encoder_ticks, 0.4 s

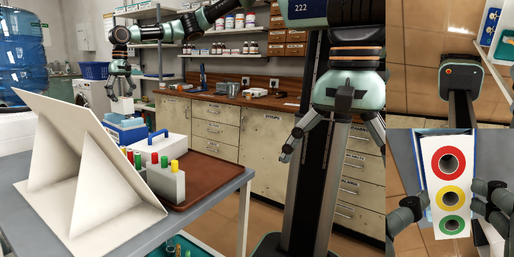R joints 4 64 67 68 -80 -9, 414 -653 1044, 8 4 -100, 98 -20 7, 38, tips 0 -27 145, 12 28 146, -12 28 146. L joints 42 -12 57 -9 -99 96, 618 131 1038, 0 0 -100, 0 -100 0, 126, tips 0 75 145, 12 -74 147, -12 -74 147. Torso joints 915. Base. Camera 1034 164 1201, -77 -57 -28, -60 80 0
2090,2777,2815,2825,1136,1943,38,0,-27,145,12,28,146,-12,28,146,2525,1914,2696,1947,917,3146,126,0,75,145,12,-74,147,-12,-74,147,915,0,0,2048

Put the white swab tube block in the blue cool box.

2126,2708,2760,2750,1152,1909,23,0,-5,137,12,10,141,-12,10,141,2525,1914,2696,1947,917,3146,126,0,75,145,12,-74,147,-12,-74,147,915,0,0,2048
